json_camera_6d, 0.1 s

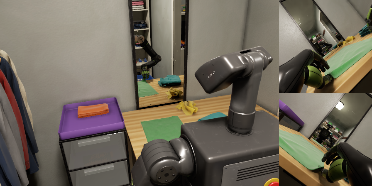R 323 284 1189, -25 39 89, -33 -89 30, 17, tips 15 31 124, 21 63 125, 4 63 125, -13 62 122, -27 64 110. L 89 315 1154, 16 34 93, -7 94 -34, 14, tips 15 -32 124, 21 -62 125, 4 -61 125, -12 -62 122, -28 -61 110. Base. Camera 1580, -6 -92 -40
{"right": {"position": [0.323, 0.284, 1.189], "rotation": [-0.910, 0.218, -0.353, -0.331, -0.894, 0.301], "gripper": 0.017, "thumb": [0.015, 0.031, 0.124], "index": [0.021, 0.063, 0.125], "middle": [0.004, 0.063, 0.125], "ring": [-0.013, 0.062, 0.122], "little": [-0.027, 0.064, 0.110]}, "left": {"position": [0.089, 0.315, 1.154], "rotation": [0.984, 0.012, -0.176, -0.071, 0.939, -0.336], "gripper": 0.014, "thumb": [0.015, -0.032, 0.124], "index": [0.021, -0.062, 0.125], "middle": [0.004, -0.061, 0.125], "ring": [-0.012, -0.062, 0.122], "little": [-0.028, -0.061, 0.110]}, "base": [0.000, 0.000, 0.000]}

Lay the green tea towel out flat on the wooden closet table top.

{"right": {"position": [0.321, 0.280, 1.191], "rotation": [-0.910, 0.218, -0.353, -0.331, -0.895, 0.301], "gripper": 0.033, "thumb": [0.015, 0.023, 0.124], "index": [0.021, 0.071, 0.125], "middle": [0.004, 0.071, 0.125], "ring": [-0.013, 0.071, 0.122], "little": [-0.028, 0.072, 0.110]}, "left": {"position": [0.090, 0.311, 1.156], "rotation": [0.984, 0.012, -0.176, -0.072, 0.939, -0.336], "gripper": 0.033, "thumb": [0.015, -0.023, 0.124], "index": [0.021, -0.070, 0.125], "middle": [0.004, -0.070, 0.125], "ring": [-0.013, -0.069, 0.122], "little": [-0.028, -0.072, 0.110]}, "base": [0.000, 0.000, 0.000]}
